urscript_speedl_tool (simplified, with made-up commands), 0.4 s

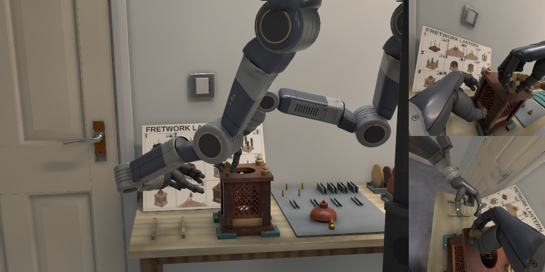R 54 386 1354, 0 100 0, -85 0 52, 17, tips 15 29 124, 24 60 125, 6 63 125, -10 43 56, -22 42 51. L -26 437 1368, 86 49 14, 3 22 -98, 51, tips 15 -14 125, 24 -80 126, 6 -80 126, -10 -40 66, -21 -39 59. Base. Camera 581, -1 21 98, 100 3 0

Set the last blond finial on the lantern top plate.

right: speedl(in_tool([0.009, 0.003, 0.005, 0.00, 0.00, 0.00]), a=5)
right: rq_move(248)
right: set_thumb([0.000, 0.000, 0.000])
right: set_index([0.000, 0.000, 0.000])
right: set_middle([0.000, 0.000, 0.000])
right: set_ring([0.000, 0.000, 0.000])
right: set_little([0.000, 0.000, 0.000])
left: speedl(in_tool([0.001, 0.001, 0.000, 0.00, 0.00, 0.00]), a=5)
left: rq_move(119)
left: set_thumb([0.000, 0.000, 0.000])
left: set_index([0.000, 0.000, 0.000])
left: set_middle([0.000, 0.000, 0.000])
left: set_ring([0.000, 0.000, 0.000])
left: set_little([0.000, 0.000, 0.000])
set_base([0.000, 0.000, 0.000])
